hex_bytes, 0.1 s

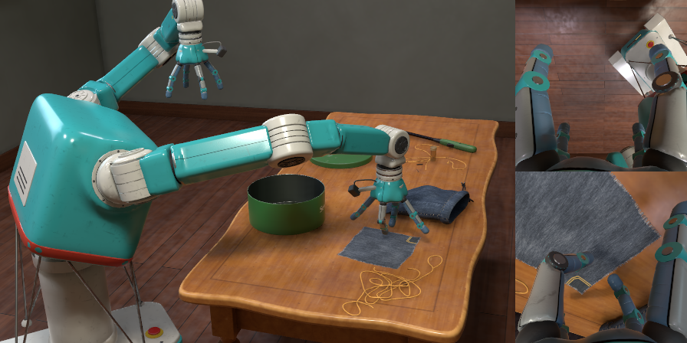R 273 746 1502, 1 100 0, 51 -1 86, 28, tips 0 -21 123, 90 0 114, 0 21 123, -90 0 114. L -194 474 1831, 0 100 0, 42 0 -91, 126, tips 0 73 123, 73 0 123, 0 -73 123, -73 0 123. Camera 776, -2 37 93, 100 5 0

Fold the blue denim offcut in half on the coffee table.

7EB801839800800800C82800800800800800800800800800800800800800800800800800800000800800800800800800800800800800800800
